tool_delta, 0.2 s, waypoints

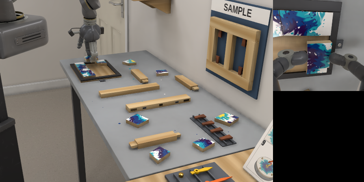R -223 487 1520, -6 99 14, -35 -16 92, 37, tips 0 -31 158, 30 122 160, 0 29 160, -30 126 155. Base. Camera 1355, 0 40 92, 100 0 0

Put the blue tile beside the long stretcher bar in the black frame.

R502502509499500500486t500505498i500503498m500492497 B500500500
